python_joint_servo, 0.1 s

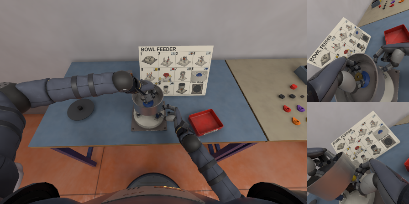R joints -13 16 -26 111 -15 -17 103, 468 -38 106, 46 83 -31, 88 -48 0, 13, tips 15 33 123, 23 61 125, 5 61 125, -10 43 56, -22 41 51. L joints 71 35 -89 110 48 -57 44, 501 25 163, -1 -1 -100, -77 64 0, 18, tips 19 -30 124, 25 -62 125, 6 -65 125, -10 -43 56, -22 -42 51. Torso joints 799. Base. Head 0 55. Camera 122 0 679, 57 0 -82, 0 -100 0
right.servo_j([-0.229, 0.276, -0.462, 1.930, -0.266, -0.302, 1.796])
right.gripper.move(0.013)
right.move_thumb(0.015, 0.033, 0.123)
right.move_index(0.023, 0.061, 0.125)
right.move_middle(0.005, 0.061, 0.125)
right.move_ring(-0.010, 0.043, 0.056)
right.move_little(-0.022, 0.041, 0.051)
left.servo_j([1.237, 0.613, -1.557, 1.918, 0.833, -0.988, 0.763])
left.gripper.move(0.018)
left.move_thumb(0.019, -0.030, 0.124)
left.move_index(0.025, -0.062, 0.125)
left.move_middle(0.006, -0.065, 0.125)
left.move_ring(-0.010, -0.043, 0.056)
left.move_little(-0.022, -0.042, 0.051)
torso.move(0.799)
base.move(0.000, 0.000, 0.000)
head.move(-0.001, 0.959)

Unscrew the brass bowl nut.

right.servo_j([-0.229, 0.280, -0.462, 1.931, -0.263, -0.307, 1.797])
right.gripper.move(0.000)
right.move_thumb(0.018, 0.058, 0.112)
right.move_index(0.022, 0.048, 0.120)
right.move_middle(0.005, 0.047, 0.118)
right.move_little(-0.021, 0.041, 0.051)
left.servo_j([1.170, 0.529, -1.507, 1.962, 0.598, -1.315, 1.213])
left.gripper.move(0.003)
left.move_thumb(0.018, -0.058, 0.113)
left.move_index(0.021, -0.045, 0.119)
left.move_middle(0.006, -0.049, 0.118)
left.move_ring(-0.010, -0.043, 0.055)
left.move_little(-0.021, -0.041, 0.051)
